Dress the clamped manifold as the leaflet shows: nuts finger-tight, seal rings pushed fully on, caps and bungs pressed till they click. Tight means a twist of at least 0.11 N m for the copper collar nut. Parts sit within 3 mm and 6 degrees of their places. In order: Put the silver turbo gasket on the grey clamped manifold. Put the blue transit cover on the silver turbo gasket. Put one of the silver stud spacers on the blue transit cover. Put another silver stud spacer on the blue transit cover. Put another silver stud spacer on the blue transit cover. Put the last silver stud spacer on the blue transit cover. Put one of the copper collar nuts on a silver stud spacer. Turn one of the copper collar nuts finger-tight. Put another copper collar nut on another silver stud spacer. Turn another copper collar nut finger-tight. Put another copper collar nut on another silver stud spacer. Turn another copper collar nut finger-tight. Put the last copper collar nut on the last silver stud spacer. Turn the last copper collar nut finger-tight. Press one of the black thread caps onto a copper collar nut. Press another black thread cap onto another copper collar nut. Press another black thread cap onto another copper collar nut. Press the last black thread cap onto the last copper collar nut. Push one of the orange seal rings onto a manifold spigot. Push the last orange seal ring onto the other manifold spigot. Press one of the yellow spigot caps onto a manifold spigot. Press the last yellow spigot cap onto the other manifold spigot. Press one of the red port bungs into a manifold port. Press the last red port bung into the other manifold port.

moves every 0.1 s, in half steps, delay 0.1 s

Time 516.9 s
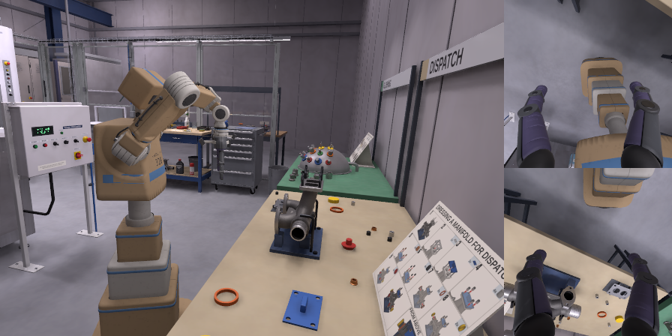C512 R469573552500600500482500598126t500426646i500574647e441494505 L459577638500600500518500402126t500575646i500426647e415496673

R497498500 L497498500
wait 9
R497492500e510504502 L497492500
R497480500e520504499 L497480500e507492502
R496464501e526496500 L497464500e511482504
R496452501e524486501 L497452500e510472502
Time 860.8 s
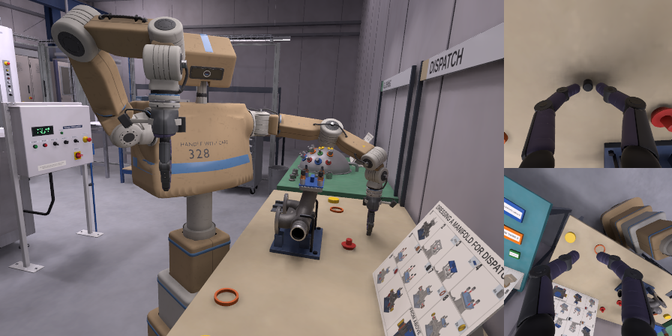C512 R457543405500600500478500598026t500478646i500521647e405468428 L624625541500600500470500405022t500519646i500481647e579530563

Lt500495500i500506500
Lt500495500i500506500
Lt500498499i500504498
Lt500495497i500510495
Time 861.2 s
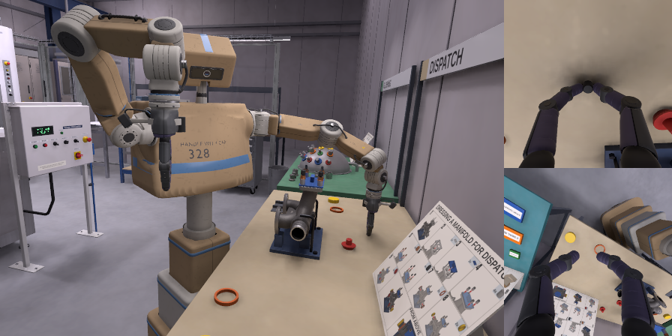C512 R457543405500600500478500598026t500478646i500521647e405468428 L624627541500600500470500405013t500515647i500485648e579530563

Lt500491496i500515493
Lt500490496
Lt500490496
L494494499
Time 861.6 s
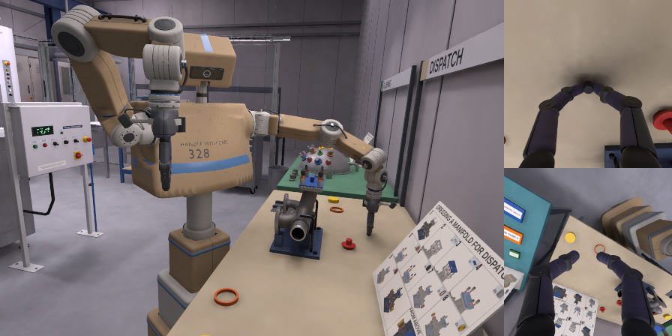C512 R457543405500600500478500598026t500478646i500521647e405468428 L624627541500600500470500405011t500515646i500487646e579530563

hold
hold
hold
L493492501
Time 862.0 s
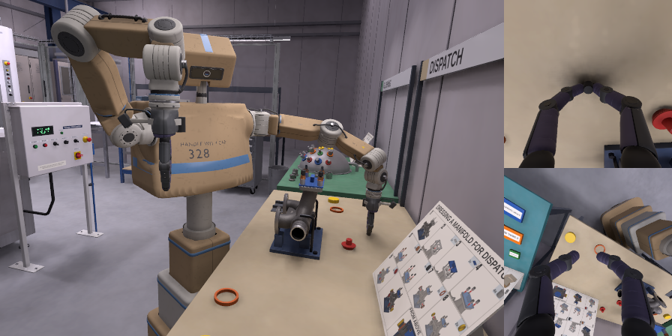C512 R457543405500600500478500598026t500478646i500521647e405468428 L624626541500600500470500405011t500515646i500487646e579530563

L492484499
L493474501
L494462499
L490444485500502500500
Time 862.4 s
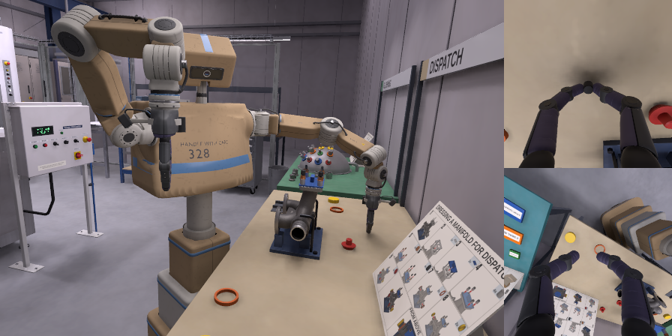C512 R457543405500600500478500598026t500478646i500521647e405468428 L623623541500600500470500405011t500515646i500487646e579528564

L483428467500504500500
L472420450501506502500
L462422438501508502500
L454422431501510502500
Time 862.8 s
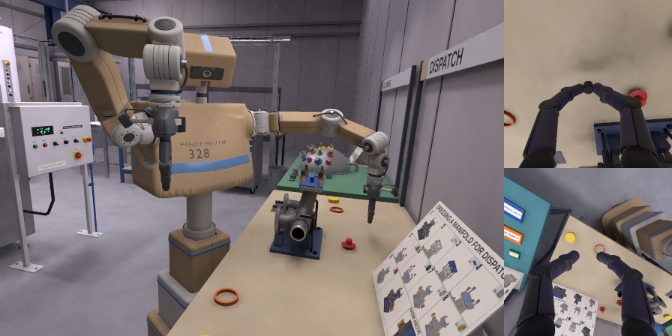C512 R457543405500600500478500598026t500478646i500521647e405468428 L620608532500600500467500406011t500514646i500487646e579519565

L450426435500512500500
L445426439500512500500
L441426437501514502500e482450463
L438428440500514503500e477440459
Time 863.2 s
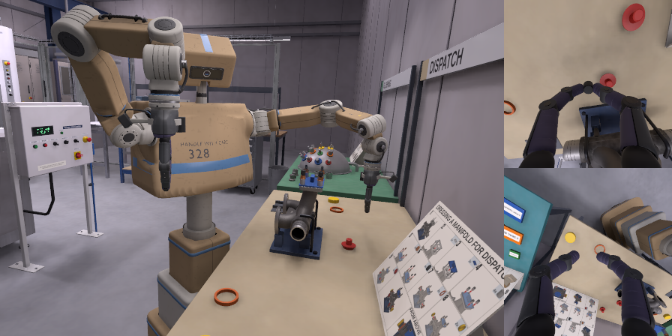C512 R457543405500600500478500598026t500478646i500521647e405468428 L609592518501600500459501409011t500514646i500487646e578510561

L433428441500514503500e473440460
L432430445501514502500e470444460
L431434450501514502500e468450461
L428432450498514501500e464446462
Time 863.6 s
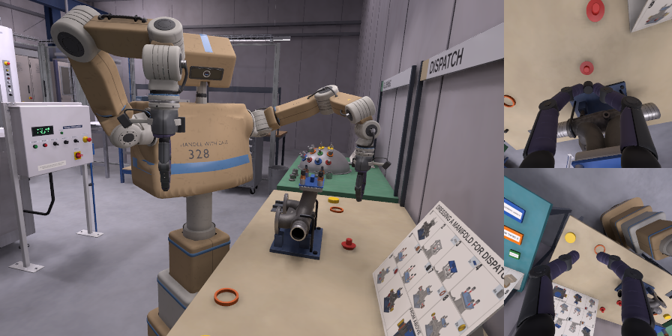C512 R457543404500600500478500598026t500478646i500521647e405468428 L596577505501600500449501414011t500514646i500487646e573497554

L425434453500514503500e462452464
L424434454501516502500e456452461
L423436457500516500500e452454464
L420438459498514501500e452458467
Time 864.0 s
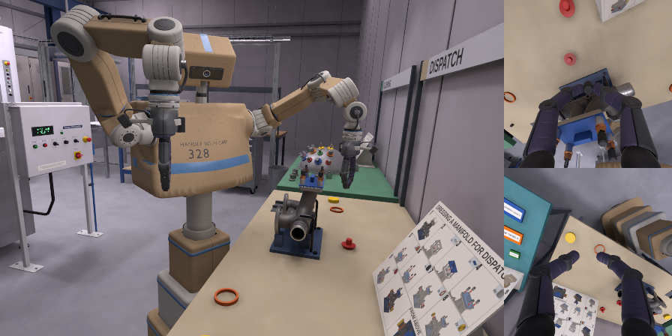C512 R457543404500600500478500598026t500478646i500521647e405468428 L580563495501600500439501421011t500514646i500487646e564485547

L419440461500512503500e445456468
L417440465501512502500
L415440466500512500500
L412442469498512501500e437464474
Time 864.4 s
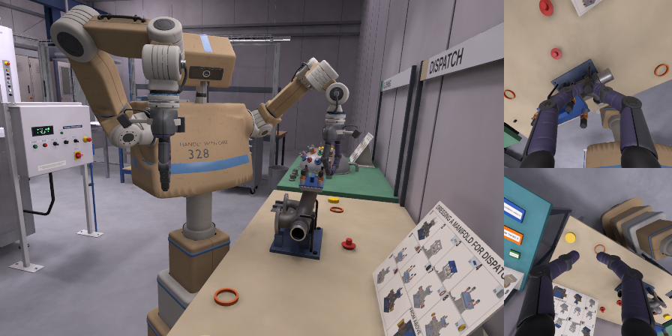C512 R456543404500600500478500598026t500478646i500521647e405468428 L562550486501600501432501427011t500514646i500487646e553475541

L415446472500510503500e434466476
L427454480500508503500
L438460484
L460474492500502500500
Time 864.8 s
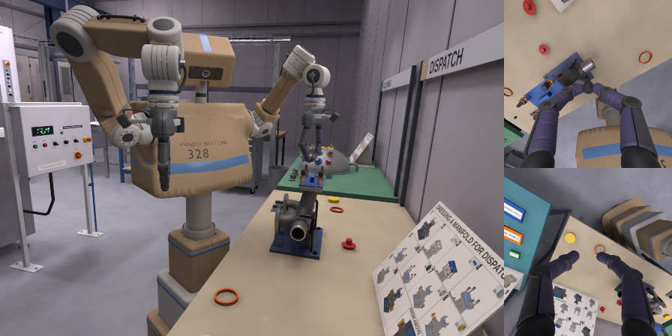C512 R456543404500600500478500598026t500478646i500521647e405468428 L545540479500600500427500432011t500514646i500487646e540468537

L475484497500502500500
L488492502
hold
hold
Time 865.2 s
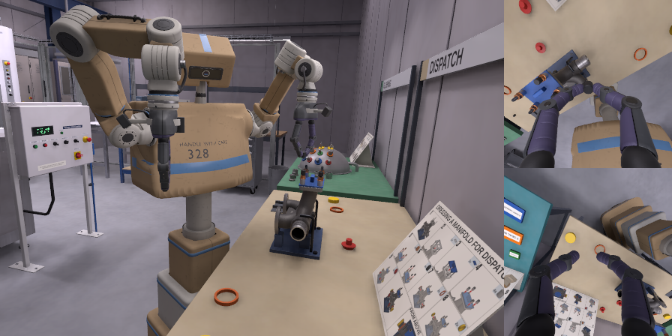C512 R456543404500600500478500598026t500478646i500521647e405468428 L540537478501600500426501432011t500514646i500487646e535466536

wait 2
L501500504
L504500507
L504500507
hold
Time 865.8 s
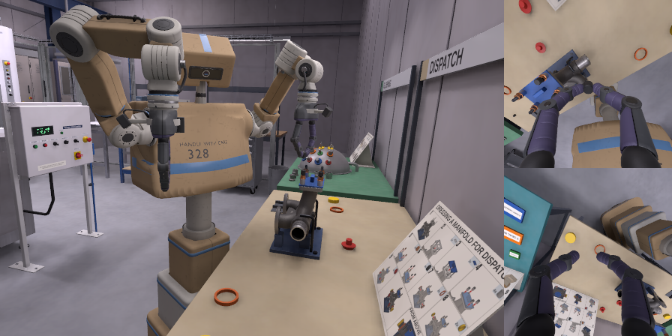C512 R456543404500600500478500598026t500478646i500521647e405468428 L540537478500600500426501432011t500514646i500487646e535466536

hold
L500498503 B500500501
B500500508
B500500521
B500500535
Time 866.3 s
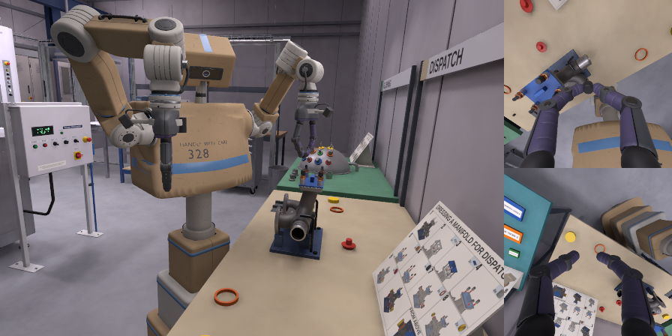C512 R458543404500600500477500597026t500478646i500521647e406468428 L541537480500600500428501431011t500514646i500487646e535466537

B500500547
B500500557
B501500567
B501500572
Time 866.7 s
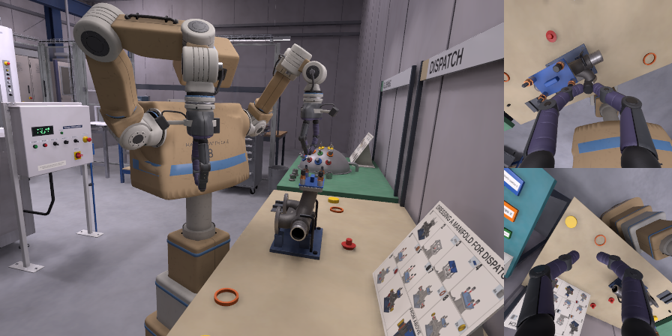C512 R477543407500600500462500593026t500478646i500521647e420468423 L548537494500600500439500421011t500514646i500487646e534466548

B500500575
B500500573
B500500570
B500500565
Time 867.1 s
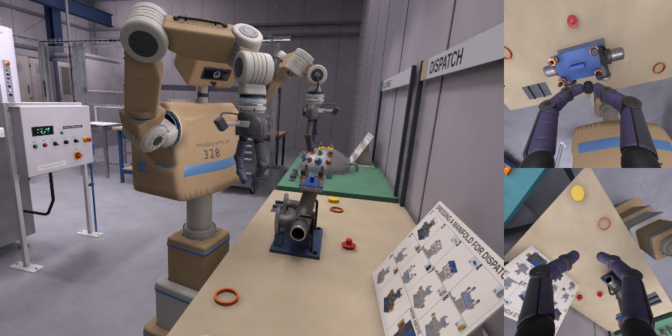C512 R503543415500600500443500582026t500478646i500521647e444468418 L553537516500600500458500409011t500514646i500487646e527466565

B500500556
B501500543
B501500531
B500500516
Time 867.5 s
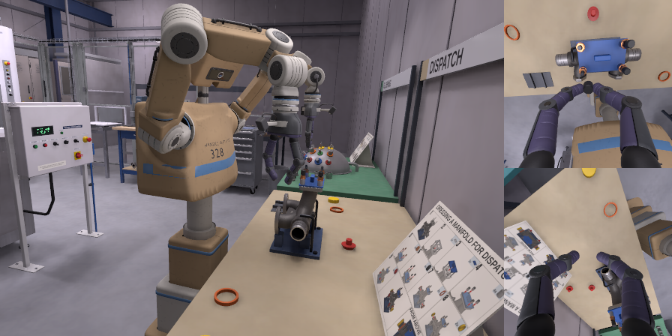C512 R520543425500600500431500572026t500478646i500521647e463468418 L554537532500600500472500404011t500514646i500487646e520466577

hold
hold
hold
hold
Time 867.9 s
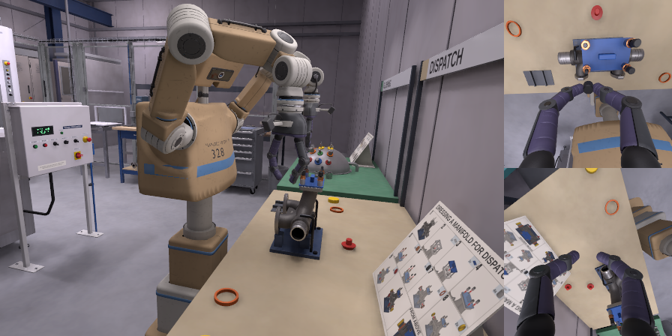C512 R522543426500600500430500571026t500478646i500521647e466468419 L553537533500600500474500403011t500514646i500487646e518466579

hold
L497512505
L498524507
L498532507
